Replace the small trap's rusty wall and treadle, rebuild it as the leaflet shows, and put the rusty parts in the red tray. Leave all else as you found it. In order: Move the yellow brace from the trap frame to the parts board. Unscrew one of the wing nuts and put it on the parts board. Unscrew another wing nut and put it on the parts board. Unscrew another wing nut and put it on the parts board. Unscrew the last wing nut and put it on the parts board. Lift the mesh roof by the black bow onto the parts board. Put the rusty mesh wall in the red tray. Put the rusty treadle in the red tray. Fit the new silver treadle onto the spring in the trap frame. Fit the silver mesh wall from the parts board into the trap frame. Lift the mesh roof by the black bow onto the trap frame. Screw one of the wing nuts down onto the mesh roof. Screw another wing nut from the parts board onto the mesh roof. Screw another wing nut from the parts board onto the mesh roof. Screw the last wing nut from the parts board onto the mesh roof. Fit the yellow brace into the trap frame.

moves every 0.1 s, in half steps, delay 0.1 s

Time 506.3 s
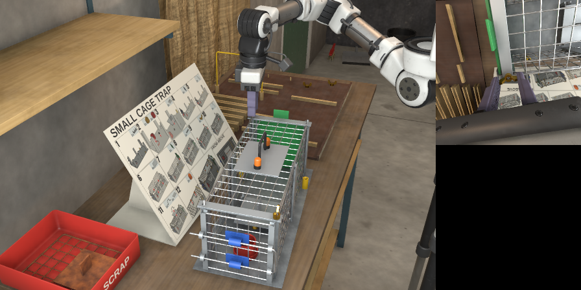C531 R520644527500600500475500403031e578594596

hold
hold
R500502500500498500515
R500502500500498500512
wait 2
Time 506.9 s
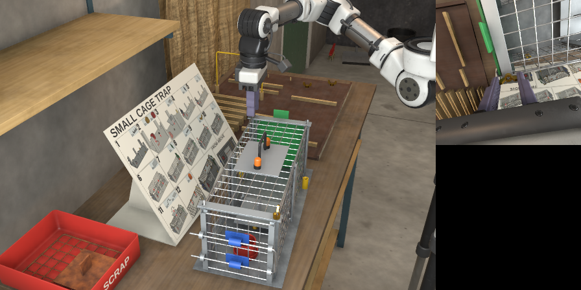C531 R520644527500600500469500405031e578594596

hold
hold
R500500500500488500500
R500500500500464500500
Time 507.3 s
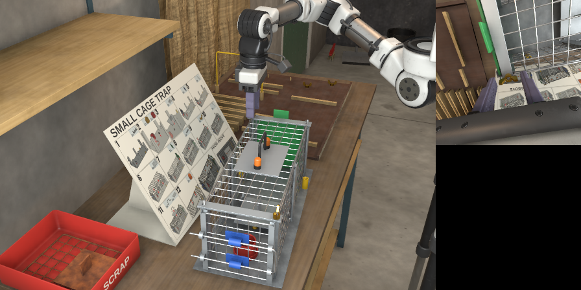C531 R520644527500600500470500405043e578594596

R500500500500436500500
R500498500500412500500
R500498500500398500500
R500500500500392500500
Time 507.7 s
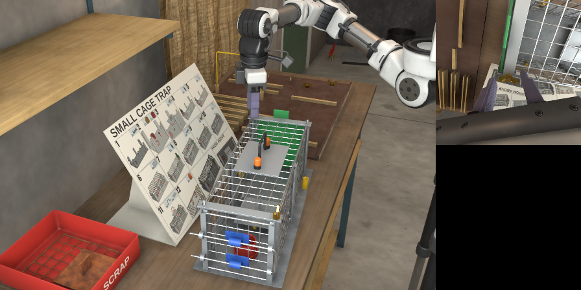C531 R520644527500600500519500402043e576598597

R500502500500390500500
R500502500500390500500e496510500
R500500498500390500500
R500498500500390500500e504488500
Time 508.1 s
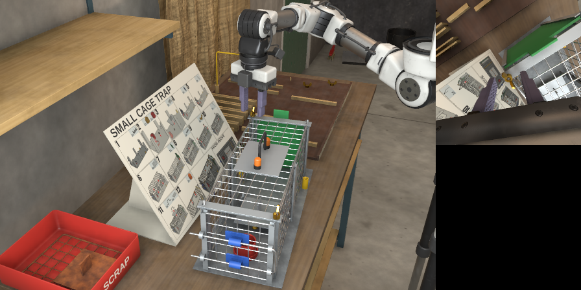C531 R520644527500600500582500443043e574604597

R498500500500390500500
R498500502500392500500e500498500
R500502498500390500500e500498500
R500500500500390500500
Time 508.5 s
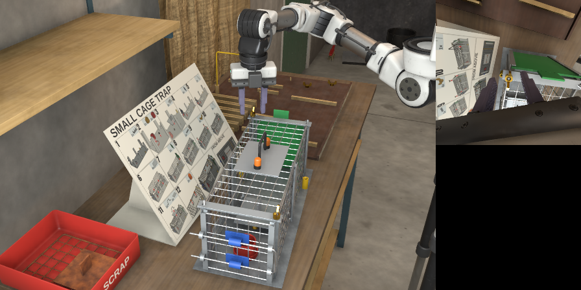C531 R520644527500600500599500517043e574604597

R500500500500390500500e502498500
R500500500500392500500e502498500
R500498500500402500500
R502500500500418500500e500500500
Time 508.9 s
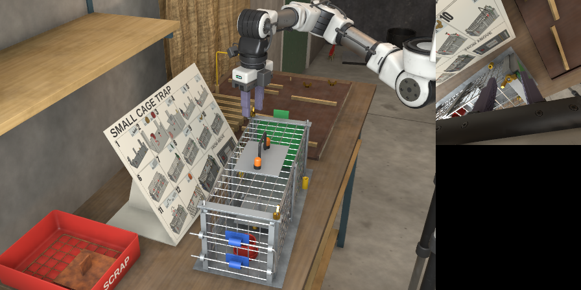C531 R520644527500600500553500585043e574604597

R500502500500446500500e508482501
R500500502500476500500
hold
hold
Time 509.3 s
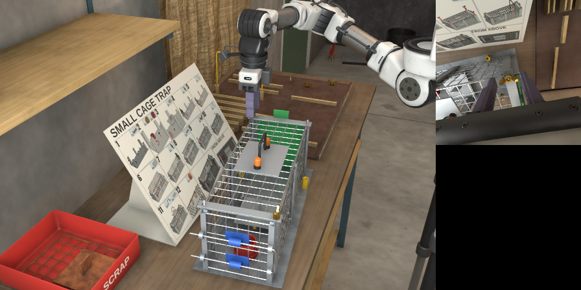C531 R520644527500600500531500595043e575602597

R500500500500500500500
hold
R502500500500500500460
R500500500500500500460
R500500500500500500460
R500500500500500500467
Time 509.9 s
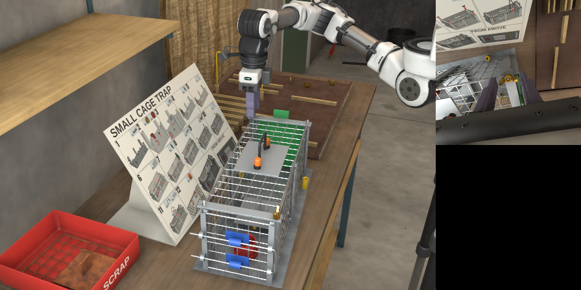C531 R520644527500600500530500595033e575602597

R500500500
hold
R500500500500512500500
R500500500500536500500
R500500500500564500500
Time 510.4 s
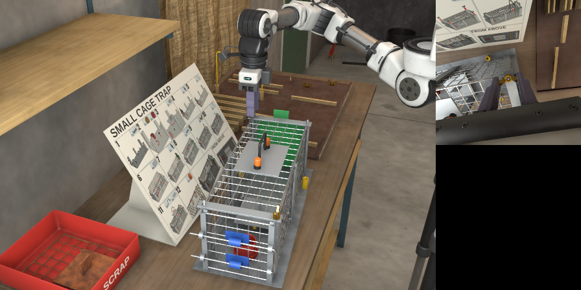C531 R520644527500600500533500594031e575602597

R500500500500588500500
R500500500500604500500
R500500500500610500500e510478497
R500500500500610500500e506488497
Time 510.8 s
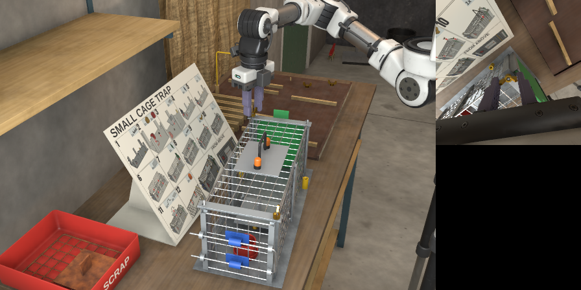C531 R520644527500600500579500562031e577596597

R500500500500608498500e502496498
R500500500500608500500e500500500
R500500500500610500500
R500500500500610498500e498502500
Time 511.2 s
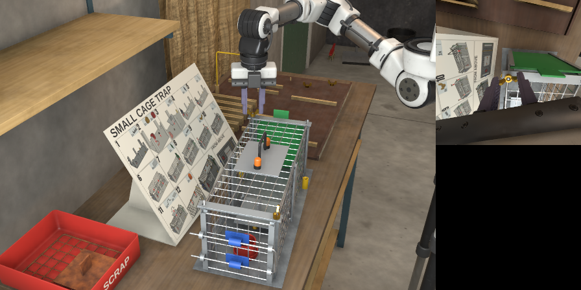C531 R520644527500600500599500489031e578595596

R498500500500610500500e498502500
R498500500500610500500e494512503
R498500500500610500500
R498500500500610500500e498504500
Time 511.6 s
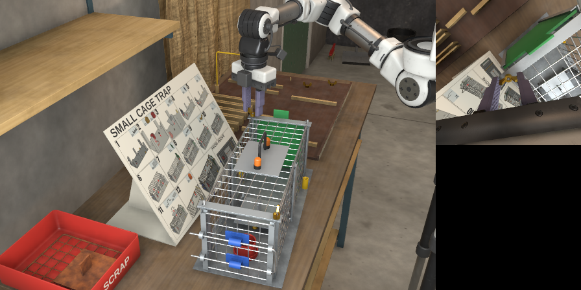C531 R520644527500600500563500423031e577595596

R498500502500610500500e500502500
R498500502500600500500
R498498502500582500500e498506500
R498498502500554500500
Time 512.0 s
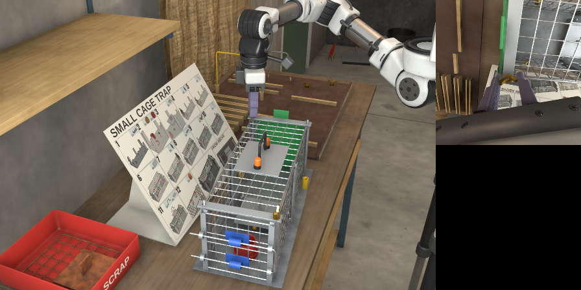C531 R520644527500600500493500400031e578594596

hold
R498498502500506500500
hold
hold
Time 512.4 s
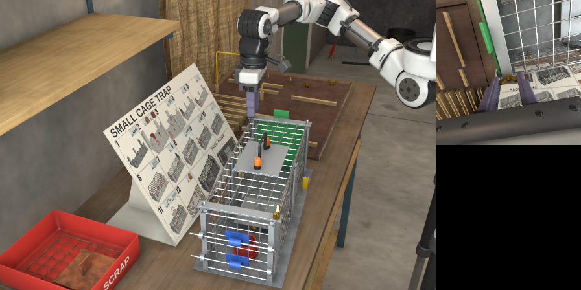C531 R520644527500600500470500405031e577595596

R500500500
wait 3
R500500502500500500514
R500500502500500500512
hold
hold
R500500500
hold
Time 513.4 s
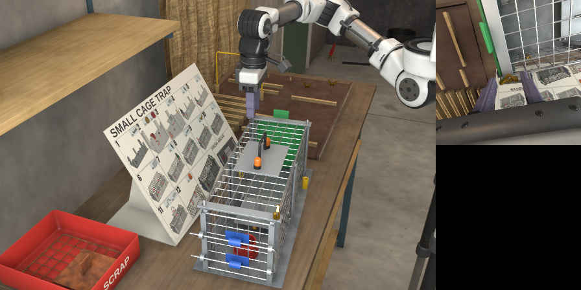C531 R520644527500600500469500405043e577595596

R500500498500490500500
R500500500500470500500
R500500500500444500500
R498500500500416500500
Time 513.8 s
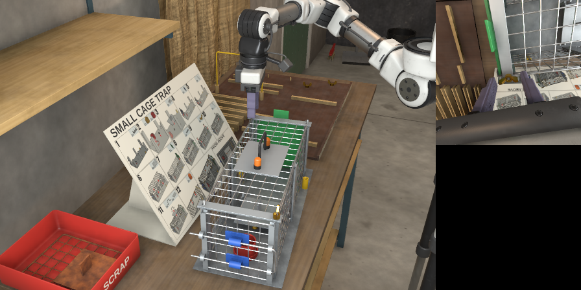C531 R520644527500600500483500402043e577596596

R498500500500398500500
R500500500498392500500
R502500500500390500500e494522503
R502500500500390500500e498506500
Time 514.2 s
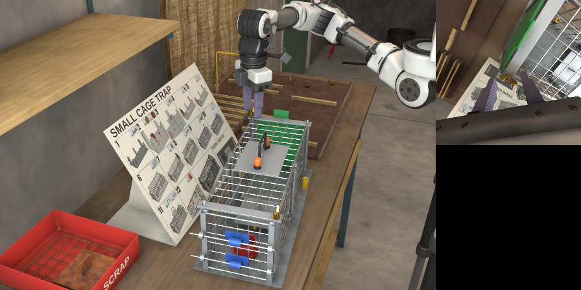C531 R520644527500600499551499414043e575602597

R500500500500390500500
R500500500500392500500e500498500
R500502500500390500500e500498500
R500498500500390500500e504492500
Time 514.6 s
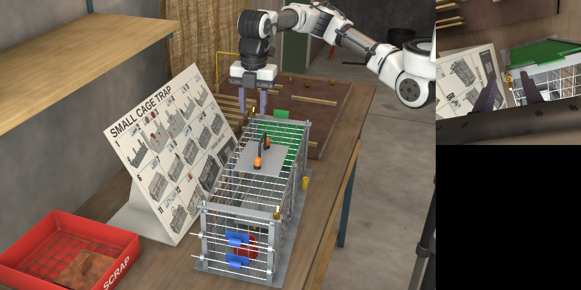C531 R520644527500600500597500474043e574604597

R500500500498390500500e502498500
R498500500500392500500
R500500500500390500500e500498500
R500500500500390500500e500498500
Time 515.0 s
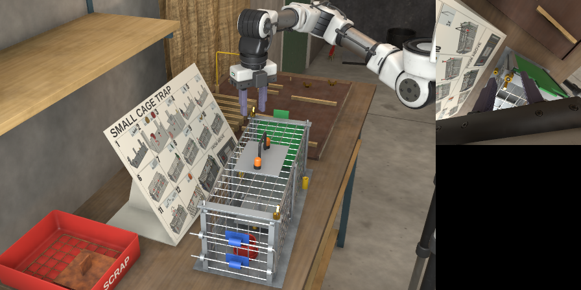C531 R520644527500600500587500549043e574604597

R500498502500398500500
R500500500500416500500e502496500
R500502500500440500500e506484499
R500500500500470500500
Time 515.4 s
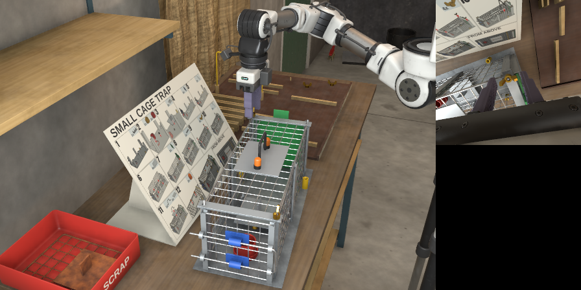C531 R520644527500600500538500592043e574604597

hold
hold
hold
R502498500500500500460
R500498500500500500460
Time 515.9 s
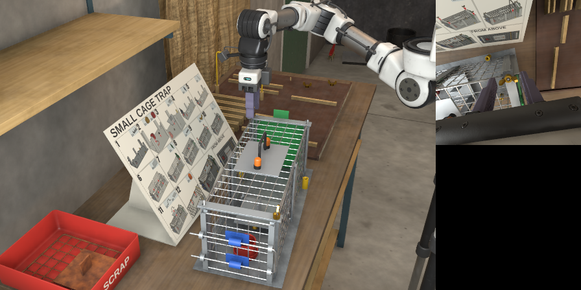C531 R520644527500600500531500595043e574603597

R500500500500500500460
R500500500500500500460
hold
hold
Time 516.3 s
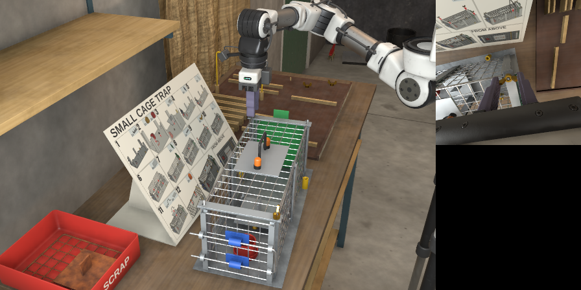C531 R520644527500600500531500595031e574602597

R500502500500508500500
R500502500500530500500
R500502500500558500500
R500502500500586500500
R500502500500602500500
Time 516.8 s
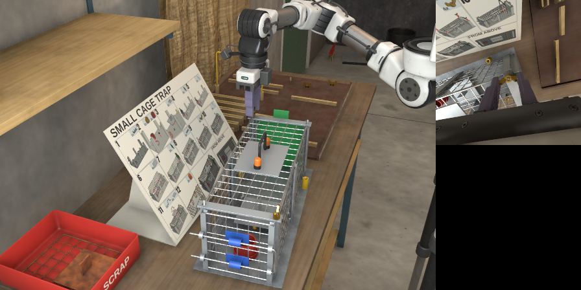C531 R520644527500600500549500587031e575601597

R502502500500608500500
R502502500500608500500e506486497
R502502500500610498500
R500502500500610498500e498504500
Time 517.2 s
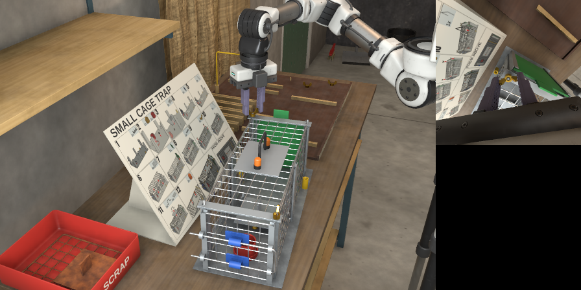C531 R520644527500600500595500531031e578595596

R500502500500610500500e500500498
R500502500500608498500e496504500
R500502500500610498500e498500498
R500502500500610498500e496506500
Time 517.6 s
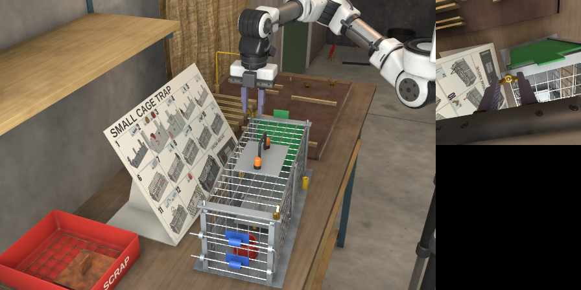C531 R520644527500600499590500456031e578594596

R500502500500610498500e498506498
R500502500500610498500e500496498
R500502500500610498500e498502500
R500502500500602498500
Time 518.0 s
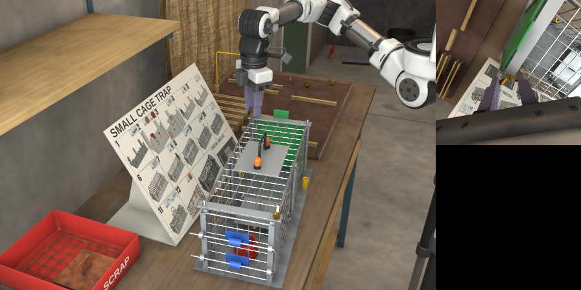C531 R520644527500600500533500406031e578594596

R498502500500584498500e500500500
R498502500500560500500e494518503
R498502500500532500500
hold
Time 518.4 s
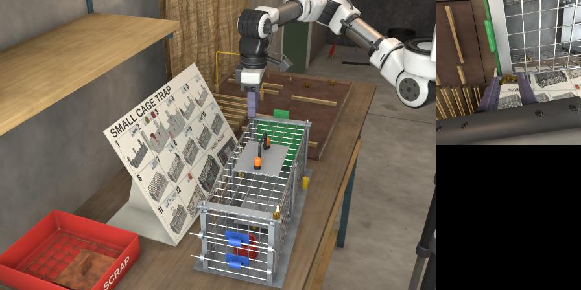C531 R520644527500600500474500404031e578595596

hold
R498502502500498500514
R498500502500498500512
hold
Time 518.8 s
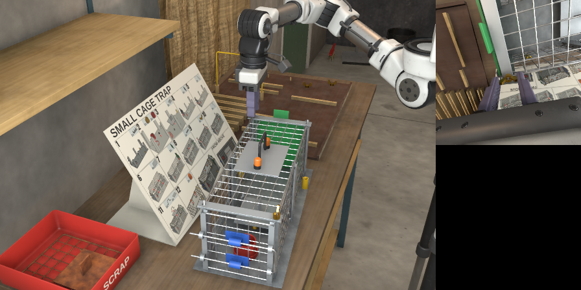C531 R520644527500600500469500405031e577596596

hold
R500500500
R500500498500480500500
R500500498500456500500
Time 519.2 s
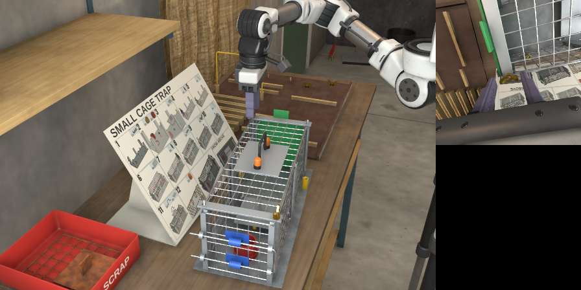C531 R520644527500600500470500405043e577596596

R500500500500428500500
R500500502500406500500
R500500500500394500500
R500500500500392500500
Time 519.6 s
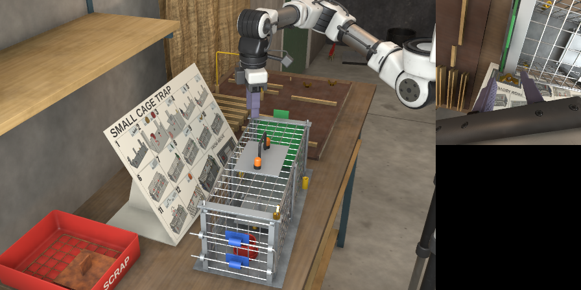C531 R520644527500600500524500403043e575600597

R500500500500390500500e496510502
R500500500500390500500
R500500500500390500500e504490502
R500502500498390500500
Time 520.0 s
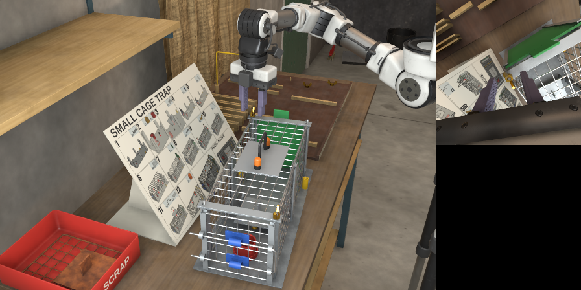C531 R520644527500600500585500448043e574604597

R500500500500390500500e502498500
R500500498500390500500e502496500
R500500500500392500500
R500500500500392500500e504492502
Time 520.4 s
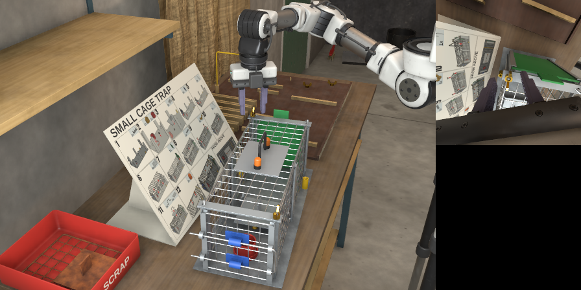C531 R520644527500600500597500523043e574603597

R500502500500390500500
R500498500500392500500e500500500
R500500500498406500500e504494500
R500500500500426500500
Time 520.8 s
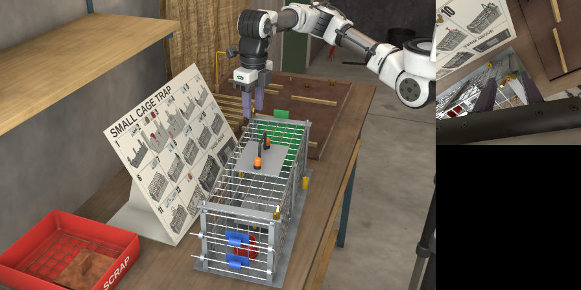C531 R520644527500600500555500584043e574604597

R500500500500456500500
R500500500500482500500
hold
hold
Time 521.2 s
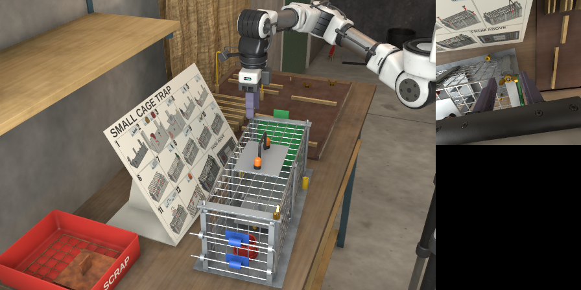C531 R520644527500600500530500595043e574604597

R500500498500500500460
R500500498500500500460
R500500500500500500460
R500500500500500500467
R500500500500502500500
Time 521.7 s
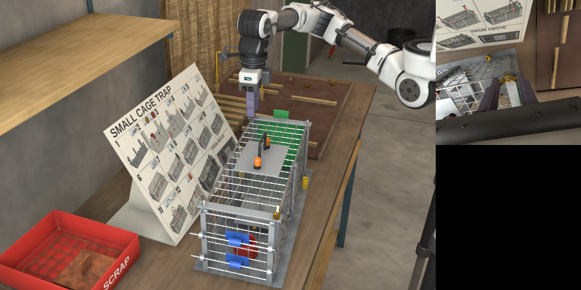C531 R520644527500600500530500595031e574604597

R500500500500520500500
R500500500500544500500
R500500500500572500500
R500500500500594500500
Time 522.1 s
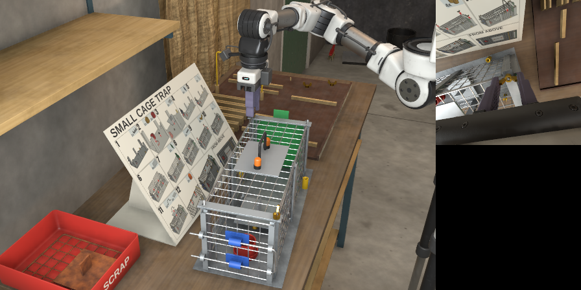C531 R520644527500600500544500590031e575603597

R500500500500606500500e515456494
R500500500500608500500
R500500500500610500500e506486497
R500500500500610498500e500498498
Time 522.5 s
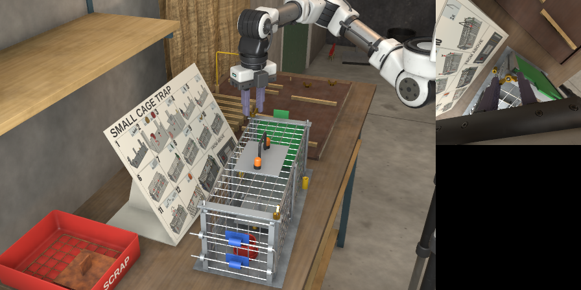C531 R520644527500600500592500540031e578595596

R500500500500610498500e496510500
R500500500500610500500
R500500500500610500500e498504500
R500500500500610498500e498500500
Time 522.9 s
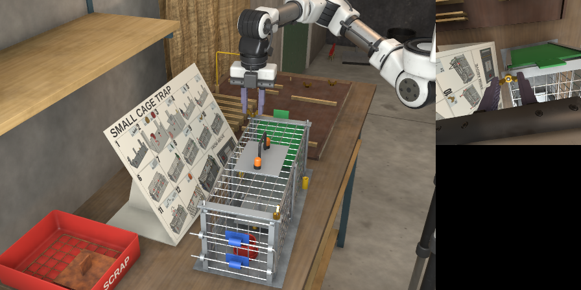C531 R520644527500600500593500464031e578595596

R500500500500608498500e498500498
R500500500500610500500e498500498
R498500500500610500500e498504500
R498500500500608498500e496506500
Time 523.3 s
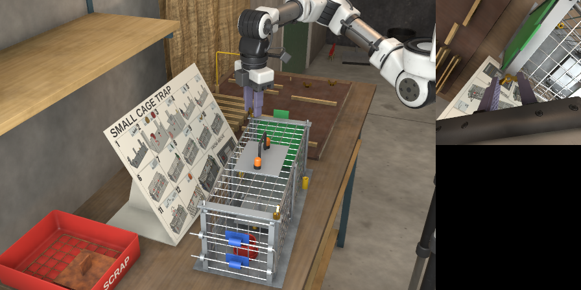C531 R520644527500600500542500409031e578595596

R498500500500594500500
R498500500500574500500
R498500500500544500500
R498500500500518500500
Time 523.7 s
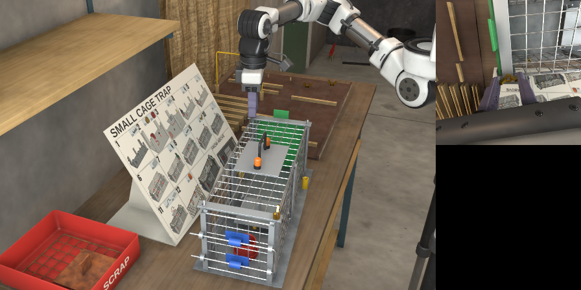C531 R520644527500600500477500403031e578593596

hold
hold
R498500500500500500514
R498500500500500500512
hold
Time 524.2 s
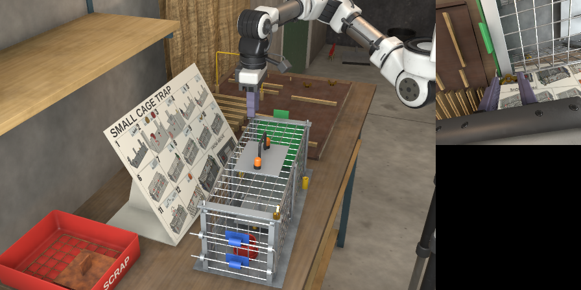C531 R520644527500600500469500405031e578592596

hold
R500500500500490500500
R500500500500468500500
R500500500500442500500
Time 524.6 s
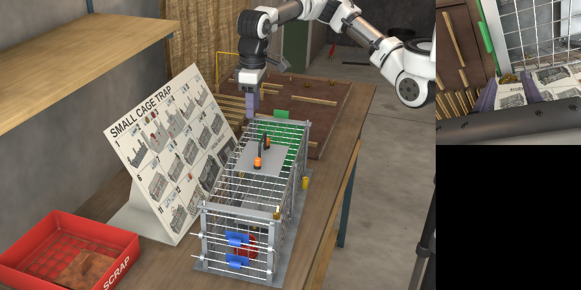C531 R520644527500600500471500404043e578592596

R500500500500416500500
R502502500500400500500e485544508
R500502500500392500500
R500500500500390500500
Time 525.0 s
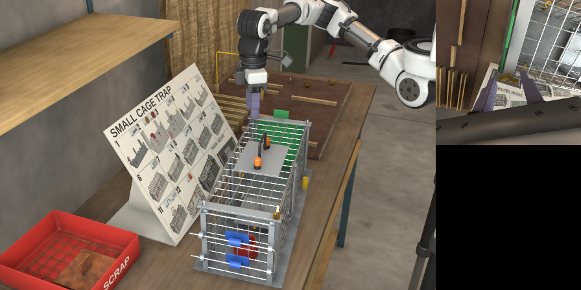C531 R520644527500600500524500403043e576598597

R500498500500390500500
R500500500498390500500e500504502
R500502500498390500500
R500500502500392500500e506488501
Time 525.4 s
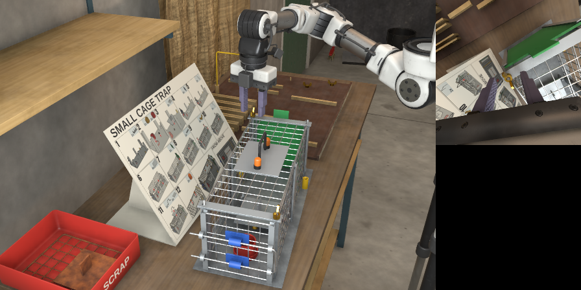C531 R520644527500600500585499448043e574604597

R500500500500390500500
R498498500500390502500e498502500
R500500498500390500500e502496500
R500500500500392500500
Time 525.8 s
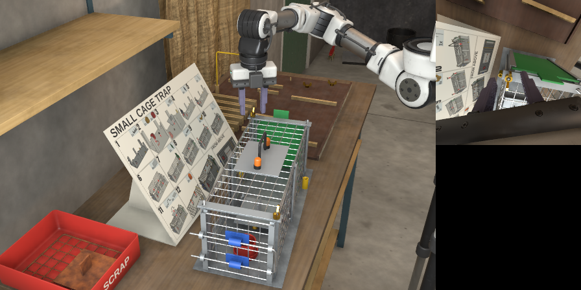C531 R520644527500600500597500523043e574605597

R500500500500392500500e500500500
R500500500500398500500e502494502
R500498502500414500500
R502500500500440500500
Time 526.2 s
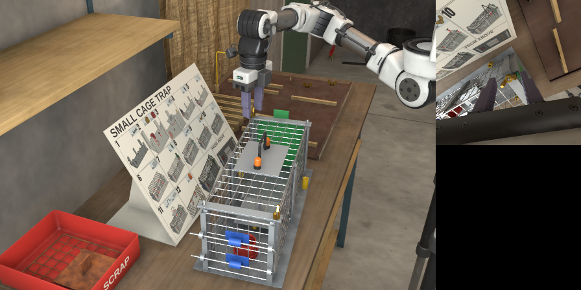C531 R520644527500600500555500583043e574603597

R500502500500470500500
R500500500
hold
hold
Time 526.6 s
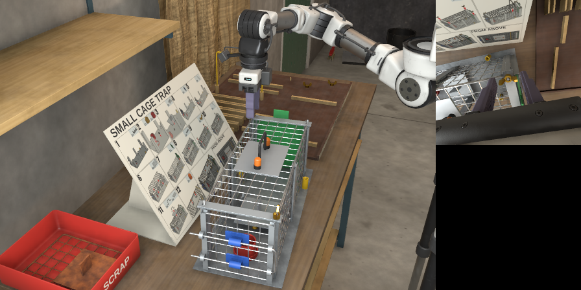C531 R520644527500600500530500595043e573605597

R500500500500500500460
R500500500500500500460
R500500500500500500460
R500500500500500500461
hold
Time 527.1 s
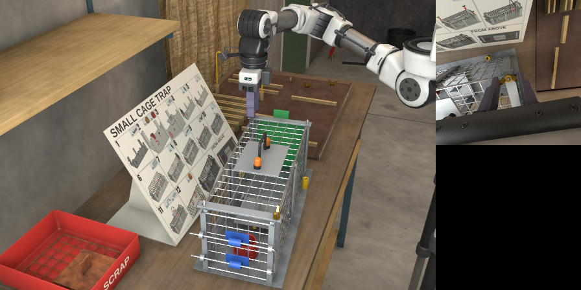C531 R520644527500600500531500595031e573605597

hold
R500500500500510500500
R500500500500530500500
R500500500500558500500
R500502500500584500500
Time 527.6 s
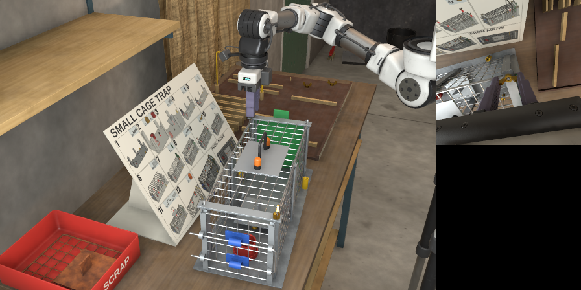C531 R520644527500600500539500592031e574604597

R500502500500602500500
R500502500500608500500
R500502500500608500500
R500502500500610500500e508482497
